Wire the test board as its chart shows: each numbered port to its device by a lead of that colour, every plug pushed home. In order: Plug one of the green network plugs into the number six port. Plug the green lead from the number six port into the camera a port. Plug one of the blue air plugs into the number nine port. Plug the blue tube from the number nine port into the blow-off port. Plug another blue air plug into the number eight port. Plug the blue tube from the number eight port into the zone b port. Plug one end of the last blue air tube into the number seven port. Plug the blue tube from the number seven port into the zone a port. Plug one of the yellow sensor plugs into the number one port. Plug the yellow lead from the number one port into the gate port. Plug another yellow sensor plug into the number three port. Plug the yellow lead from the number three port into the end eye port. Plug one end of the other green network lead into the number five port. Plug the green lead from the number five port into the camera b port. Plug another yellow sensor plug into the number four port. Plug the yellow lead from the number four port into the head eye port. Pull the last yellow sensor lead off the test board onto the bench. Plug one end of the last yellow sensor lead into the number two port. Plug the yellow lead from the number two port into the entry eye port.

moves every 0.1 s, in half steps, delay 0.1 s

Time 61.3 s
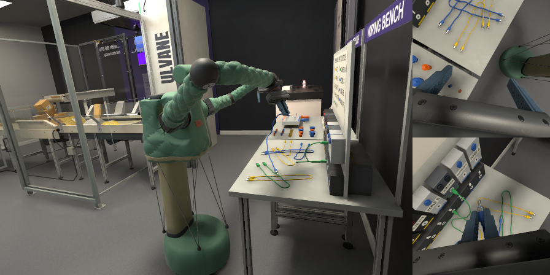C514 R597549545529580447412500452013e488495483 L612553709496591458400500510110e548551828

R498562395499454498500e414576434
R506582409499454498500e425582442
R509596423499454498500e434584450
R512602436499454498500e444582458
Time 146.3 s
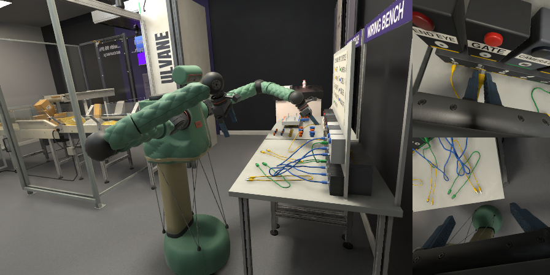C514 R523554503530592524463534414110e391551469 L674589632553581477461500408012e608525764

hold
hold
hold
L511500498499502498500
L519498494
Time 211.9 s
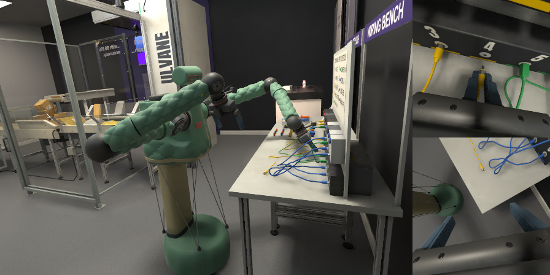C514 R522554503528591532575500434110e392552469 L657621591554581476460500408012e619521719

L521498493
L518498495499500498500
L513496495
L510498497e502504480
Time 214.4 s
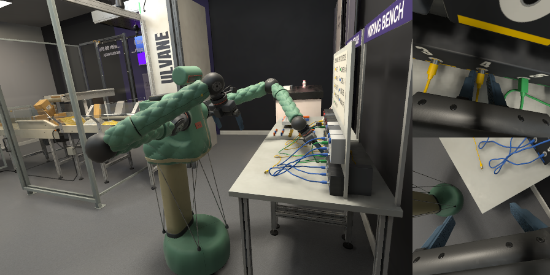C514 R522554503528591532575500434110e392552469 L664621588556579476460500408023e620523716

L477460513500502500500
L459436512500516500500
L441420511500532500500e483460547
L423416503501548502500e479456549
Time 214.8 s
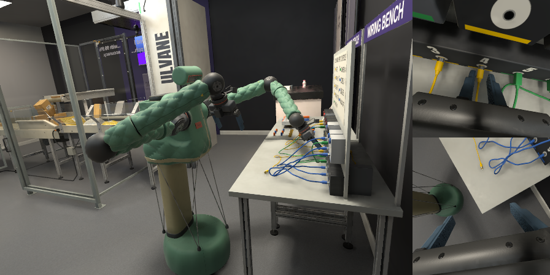C514 R522554503528591532575500434110e392552469 L660614590555579474456500410023e618518720

L406424489501556502500e481460539
L395442470501558502500e487470514
L388460454501560502500e493478492
L384478442501560502500e500488472
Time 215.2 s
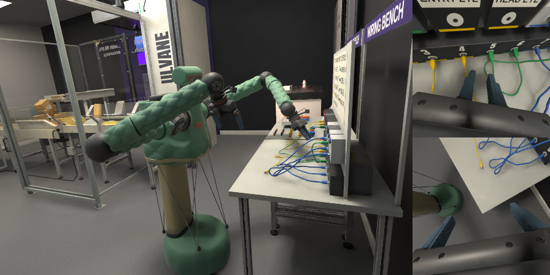C514 R522554504528591532575500434110e392552469 L641599587542580456427501432023e614509730

L385488439501560502500e505494460
L385496437501560502500e509502447
L385502437501560502500e512510440
L387506436501560502500e515522434
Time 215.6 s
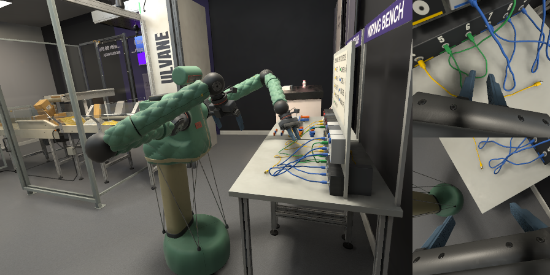C514 R522554503528591532575500434110e392552469 L618596575519581444405501468023e614506724

L387510436501560502500e518536427
L386516434501560502500e522550423
L391520438500560500500e524566422
L394528441500560500500e525584414
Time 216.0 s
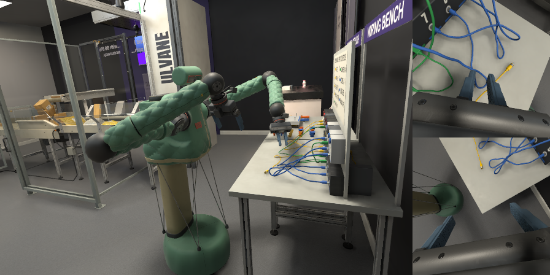C514 R522554503528591532575500434110e392552469 L592599559492582443401500515023e617513707

L396538444500560500500e523596411
L415552456500554500500e519600420
L432564470500548500500e514602428
L459562484500530500500e509578451
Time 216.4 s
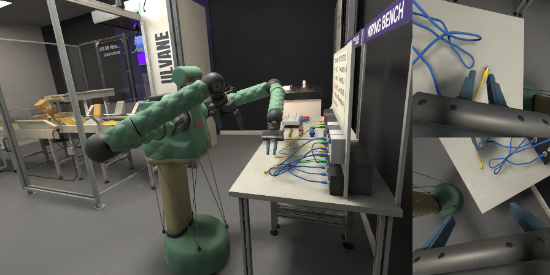C514 R522554503528591532575500434110e392552469 L575607549472582450413500550023e621527695

L478548494e503552466
L490526499e502526483
Le500514488
L499498503500500500500
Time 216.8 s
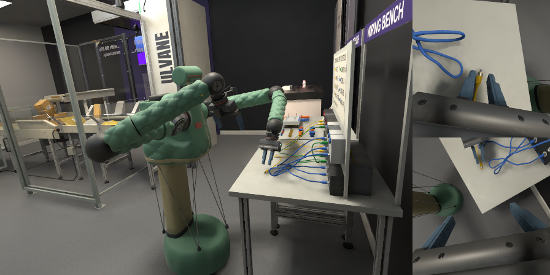C514 R522554504528591532575500434110e392552469 L569618546465582455421500561023e622537688

hold
hold
hold
hold
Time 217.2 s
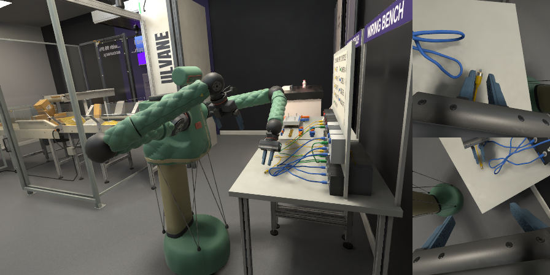C514 R522554503528591532575500434110e392552469 L569618546465582455421500561023e622537688

L497520502500502500500
L497542502500506500500e502540480
L498546501e503538485
L501532502
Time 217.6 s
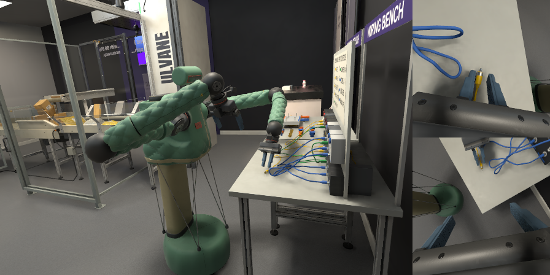C514 R522554503528591532575500434110e392552469 L568622546464582456422500563023e622540687

L499522503
L499510503
hold
hold
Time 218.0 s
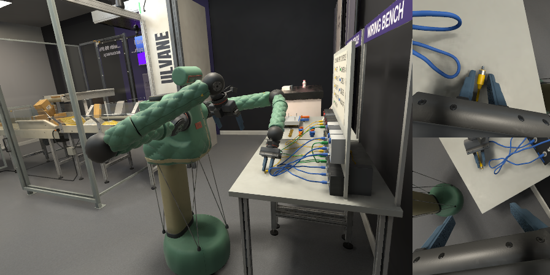C514 R522554503528591532575500434110e392552469 L569628546464582456422500563023e622543686

L499496503498500501476
hold
hold
hold
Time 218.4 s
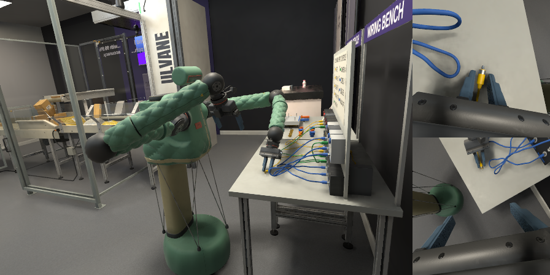C514 R522554503528591532575500434110e392552469 L569628546464582455422500563022e622544687

hold
hold
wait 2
L505478509500498500500
L516460516500494500500
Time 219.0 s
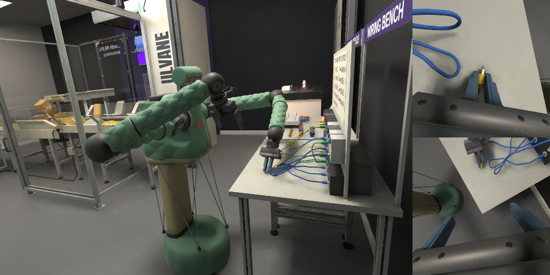C514 R522554503528591532575500434110e392552469 L569628546464582455422500563012e622543688

L531448526500478500500e499454531
L543446535500460500500e494426538
L556446542499448498500e489408545
L564452547500444500500e485412546
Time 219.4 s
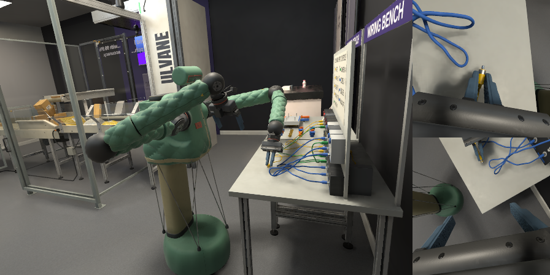C514 R522554504528591532575500434110e392552469 L575619551471582450414500550012e622533694

L572454549500444500500
L577458550500442500500
L579458549500440500500
L578460547502442499500
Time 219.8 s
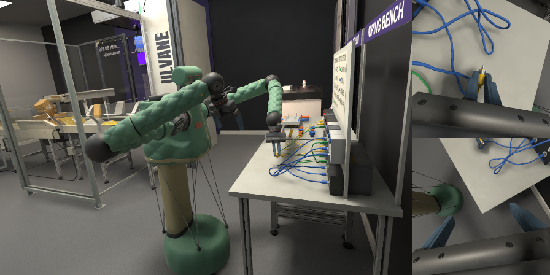C514 R522554503528591532575500434110e392552469 L589610560493581442401500512012e618515706

L580458539502442499500e489470525
L584456535500442500500e489474518
L585454527500442500500e491476508
L584452521500442500500e493478495
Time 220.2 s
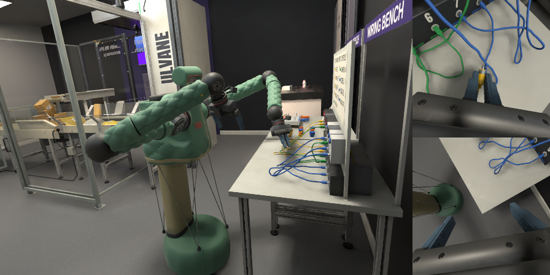C514 R522554504528591532575500434110e392552469 L607602568517582445404500471012e615508714

L582450515500442500500e492476482
L585446511499440498500
L584448510501440497500
L583454508502442499500e492478454
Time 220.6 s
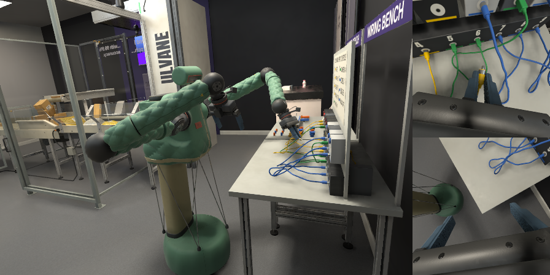C514 R522554503528591532575500434110e392552469 L624592571537582456424499435012e613502714

L581474509500446500500e495486447
L576494507500452500500
L563508501500470500500
L547510494500486500500
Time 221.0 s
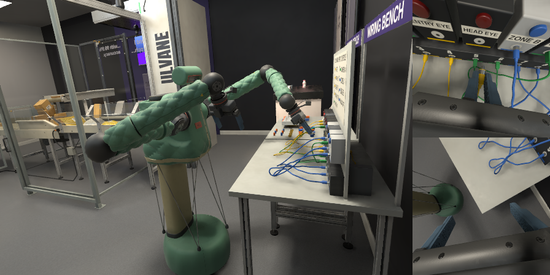C514 R522554503528591532575500434110e392552469 L643587573552582475457500410012e612499706

L526506497
hold
hold
hold
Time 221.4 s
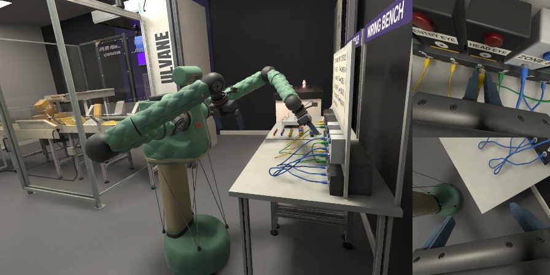C514 R522554504528591532575500434110e392552469 L648588572553582477460500408012e613501704

hold
hold
L510498497499500498500
L519498494500500496500e502508476
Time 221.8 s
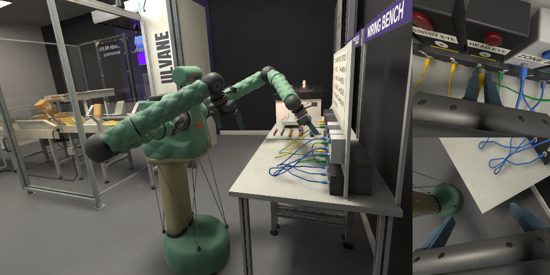C514 R522554503528591532575500434110e392552469 L648588571553582477460500408012e613501704

L521498493e502508476
L519496494499500498500e503510477
L513496495
L511496498
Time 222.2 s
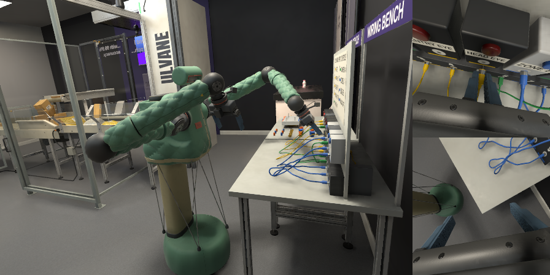C514 R522554503528591532575500434110e392552469 L652589570554581477460500408012e613501702

L509496499
L508494498
L510496497499500498500
L513496495
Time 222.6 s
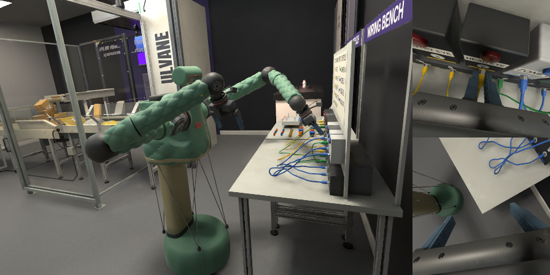C514 R522554504528591532575500434110e392552469 L654589569554581477460500408012e613502701

L515496494498500497500
L518496495
L513496495
hold
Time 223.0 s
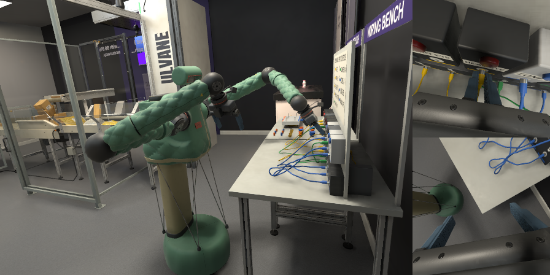C514 R522554504528591532575500434110e392552469 L655589568554581477461501408012e613503700

L504496500
L499496503496502498500
L497496502497502499500
hold
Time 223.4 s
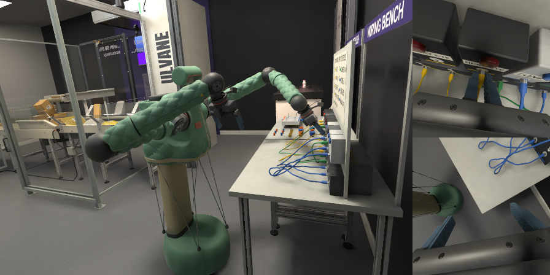C514 R523554503528591532575500434110e392552469 L655589568554581477460500408012e613503701

hold
hold
L497496502500500500512
hold
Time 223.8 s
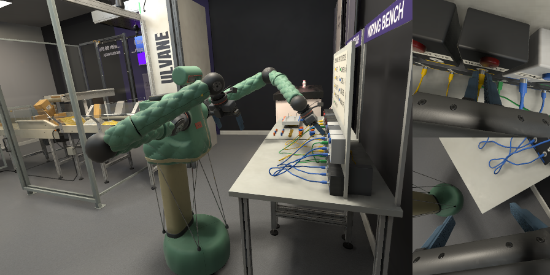C514 R522554503528591532575500434110e392552469 L655589568554581477460500408012e613503701

hold
hold
L499492505
L490480510e496492493
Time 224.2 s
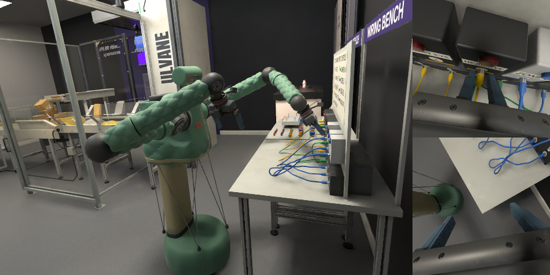C514 R522554503528591532575500434110e392552469 L655588568554581477460500408024e613503701

L478462522500502500500
L464444541501510502500
L453434564501520502500e488478576
L451432588502528503500e484480606
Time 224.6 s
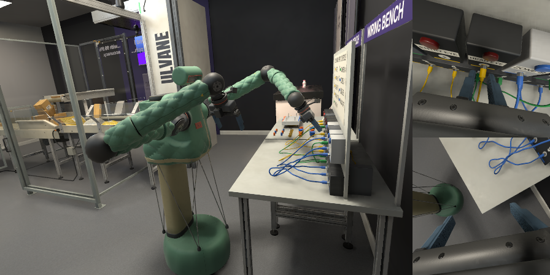C514 R522554503528591532575500434110e392552469 L651582572553581476458500409024e611498707

L453438603503532505540e482490621
L457448614503532505540e479504632
L459456621503534505540e475516637
L461462621503534505540e470526637
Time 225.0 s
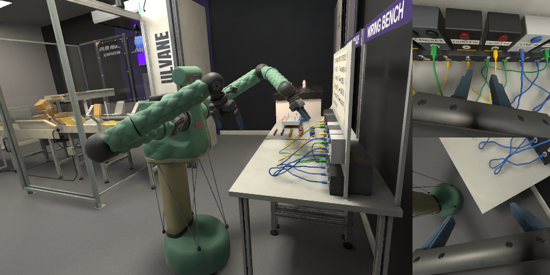C514 R522554504528591532575500434110e392552469 L641570592545583466439501420045e607495734

L462466623505534504540e467534635
L464470627505534504525e461544633
L467474627505532504500e455550627
L470478628505532504500e452558625
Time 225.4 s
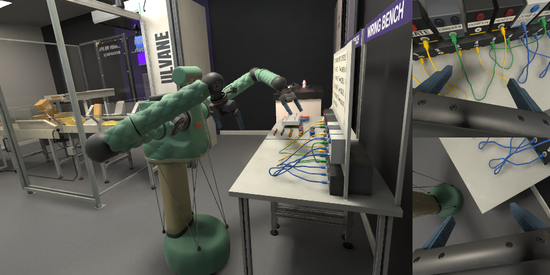C514 R522554504528591532575500434110e392552469 L633563617534584459422501438110e598501764

L470480628505534504500e448562615
L472482632505534504500e442566612
L469484635506534503500e438572605
L470486633506532503500e436572594
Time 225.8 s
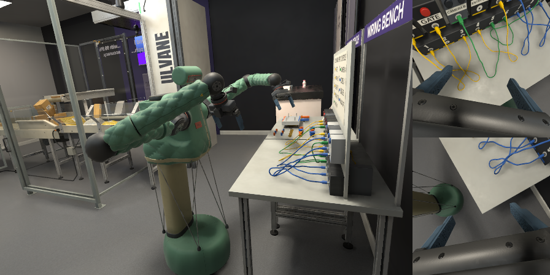C514 R522554504528591532575500434110e392552469 L627558643522586454409501458110e586514791

L471486630506532503500e436572585
L473488633506534503500e433576580
L473490633506534503500e432574571
L473490633505534501500e432570562
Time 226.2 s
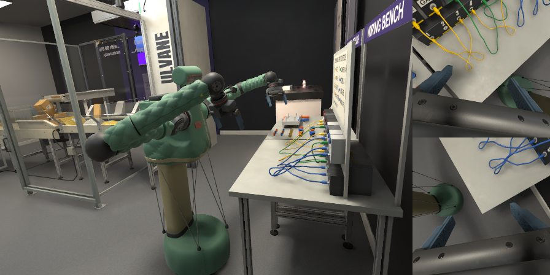C514 R522554504528591532575500434110e392552469 L621556670510588454402501480110e571530811

L473490631507532500500
L473490626507530500500
L474494612505524501500
L479496588504516502500
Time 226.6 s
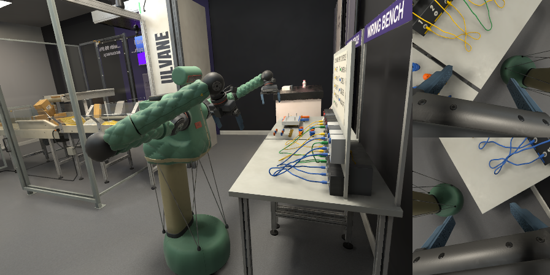C514 R522554504528591532575500434110e392552469 L616554696500590456400501503110e556545823

L485496562
L491496533
hold
hold
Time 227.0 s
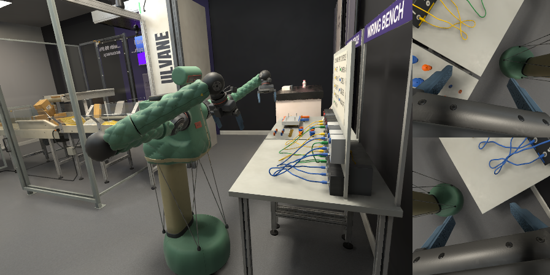C514 R522554504528591532575500434110e392552469 L613554710496590458400500510110e549554828

hold
hold
hold
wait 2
R497502499502502499500
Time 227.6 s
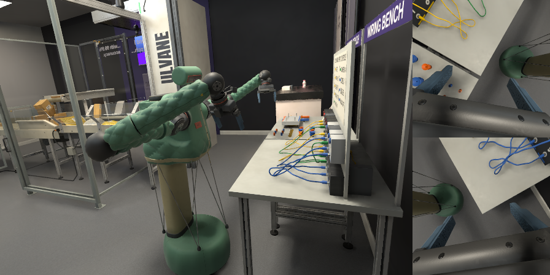C514 R522554504528591532575500434110e392552469 L613553710496591458400500510110e549554828

R498504497
R497508495503502498500
R496508493505504497500
R495512491505506497500
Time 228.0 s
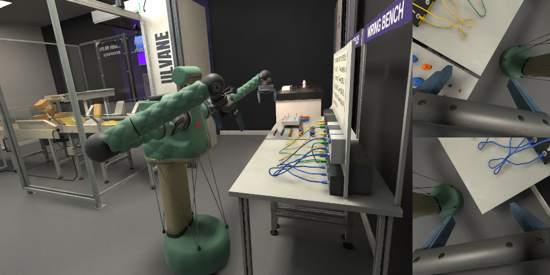C514 R522555503529590532574501433110e391553469 L613554710496591458400500510110e549554828

R494514490505506497500
R493516488507508496500
R492518486507508496500
R491522484508510498500
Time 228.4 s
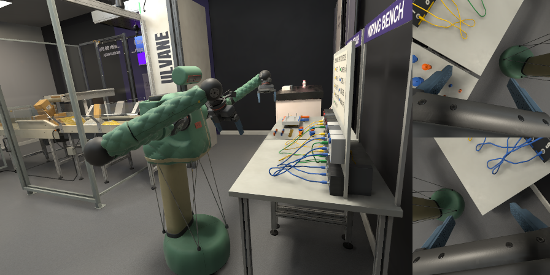C514 R522558501532588535571502430110e388558470 L613554710496591458400500510110e549554828

R489524481510512497500e478518510
R488524479509512495500e471518514
R484526477509514495500e466520517
R481526474509514495500e467518519
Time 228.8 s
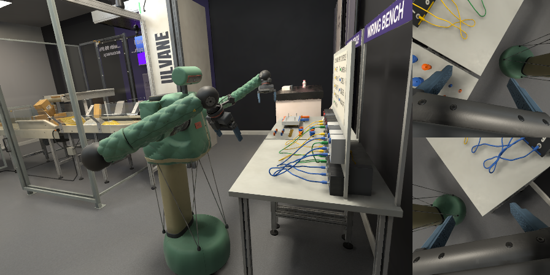C514 R520564496538584538564505424110e380565474 L613553710496591458400500510110e549553828

R480528472510516497500e467518519
R476528470508516498500e464520521
R473528469507518496500e461518525
R470528469507518496500e456516528
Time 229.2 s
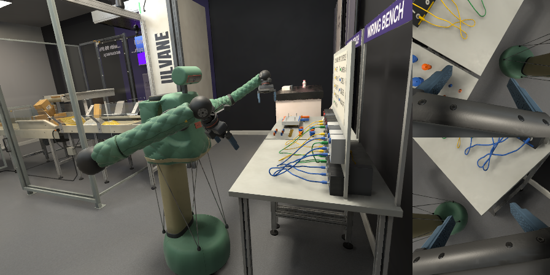C514 R516570491544581539557509418110e374568478 L613554710496591458400500510110e549554828

R466530464507520496500e453510531
R463526464505520497500e452504532
R460526463506522499500e448500534
R458524462506522499500e451498535
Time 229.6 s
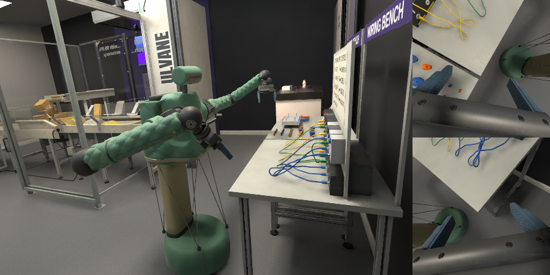C514 R510576484551578536545511412110e363571485 L613553710496591458400500510110e549553828

R453522462503522498500e448490539
R449520460502522499500e449490541
R446518462500522500500e452484541
R445514460500522500500e450476542
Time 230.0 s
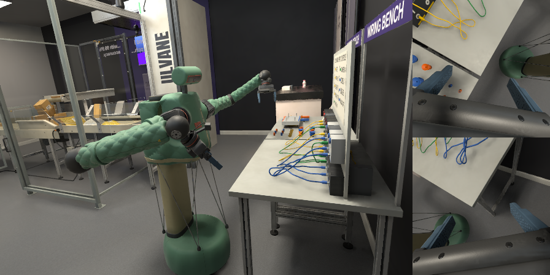C514 R500581475557577530531514406110e352571493 L613553710496591458400500510110e549554828

R444512463498522501500e452474541
R442510464499522503500e457470541
R444504467498520501500e459466542
R444500467497520502500e458458543
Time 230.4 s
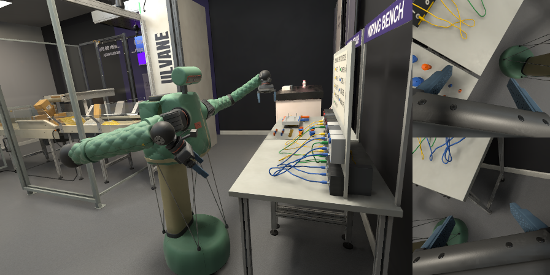C514 R489585467560577520515514402110e341566503 L613554710496591458400500510110e549554828

R443500468495520503500e465460539
R445496469495518503500e468458537
R446492471495516503500e471458538
R450488473495516503500e473454537
